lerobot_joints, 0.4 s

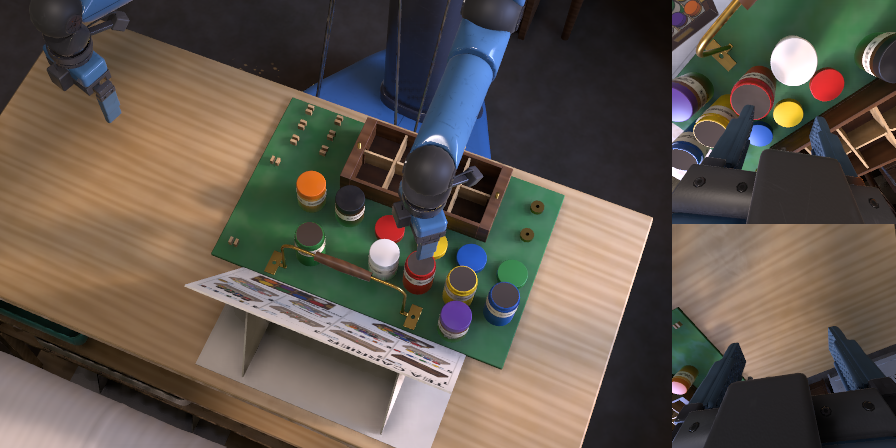R joints 9 31 79 0 -109 2, 602 -302 234, 0 0 -100, -20 -98 0, 94. L joints 8 14 84 0 -98 -52, 516 273 120, -1 -1 -100, -70 -71 1, 64. Torso joints 815. Base. Camera 1191 489 1614, -38 -21 -90, -48 88 0
{"right_j1.pos": 9.3, "right_j2.pos": 30.7, "right_j3.pos": 78.8, "right_j4.pos": -0.2, "right_j5.pos": -109.4, "right_j6.pos": 2.4, "right_grip.pos": 100, "left_j1.pos": 7.7, "left_j2.pos": 13.7, "left_j3.pos": 84.4, "left_j4.pos": 0.3, "left_j5.pos": -98.5, "left_j6.pos": -52.1, "left_grip.pos": 68, "t1.pos": 815.0, "forward.pos": 0.0, "left.pos": 0.0, "turn_left.pos": 0.0}

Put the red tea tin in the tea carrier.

{"right_j1.pos": 9.4, "right_j2.pos": 30.6, "right_j3.pos": 79.0, "right_j4.pos": -0.2, "right_j5.pos": -109.5, "right_j6.pos": 2.4, "right_grip.pos": 100, "left_j1.pos": 9.5, "left_j2.pos": 19.2, "left_j3.pos": 76.5, "left_j4.pos": -0.2, "left_j5.pos": -95.6, "left_j6.pos": -63.6, "left_grip.pos": 68, "t1.pos": 815.0, "forward.pos": 0.2, "left.pos": -0.1, "turn_left.pos": 0.0}
